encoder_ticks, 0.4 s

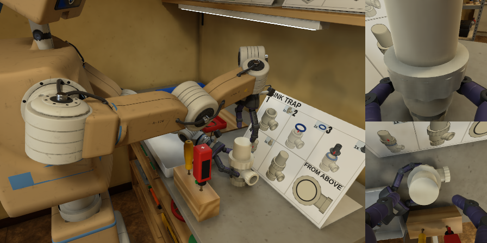R joints 75 -18 15 34 -52 -116 161, 536 -115 209, 3 -1 -100, -18 -98 1, 76, tips 0 -47 146, 0 46 146. L joints 42 -5 -46 41 -26 9 107, 537 -113 60, 46 -85 -26, -88 -48 0, 61, tips 0 41 145, 0 -37 147. Torso joints 572. Base. Camera 64 -688 624, 36 81 -47, 91 -41 -1
2905,1849,2220,2439,1460,724,3883,76,0,-47,146,0,46,146,2528,1990,1522,2510,1754,2149,3267,61,0,41,145,0,-37,147,572,0,0,2048

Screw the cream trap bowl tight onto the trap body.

2999,1911,2299,2310,1233,721,4031,77,0,-47,146,0,47,146,2528,1989,1522,2510,1754,2149,3268,47,0,10,138,0,11,127,572,0,0,2048
